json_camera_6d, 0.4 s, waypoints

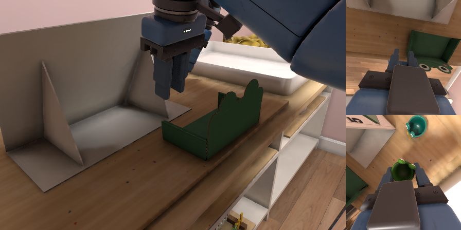R 41 -165 829, -37 85 36, -19 -45 87, 58. L -5 -49 451, -7 79 61, 70 -39 59, 26. Base. Camera 333, -4 -89 -46
{"right": {"position": [0.041, -0.165, 0.829], "rotation": [-0.908, -0.258, -0.329, -0.187, -0.452, 0.872], "gripper": 0.058}, "left": {"position": [-0.005, -0.049, 0.451], "rotation": [-0.707, -0.471, 0.527, 0.703, -0.390, 0.594], "gripper": 0.026}, "base": [0.000, 0.000, 0.000]}

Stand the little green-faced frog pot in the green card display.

{"right": {"position": [0.087, -0.102, 0.685], "rotation": [-0.816, -0.143, -0.559, -0.474, -0.387, 0.791], "gripper": 0.052}, "left": {"position": [-0.005, -0.049, 0.451], "rotation": [-0.707, -0.471, 0.527, 0.703, -0.390, 0.595], "gripper": 0.026}, "base": [0.000, 0.000, 0.000]}
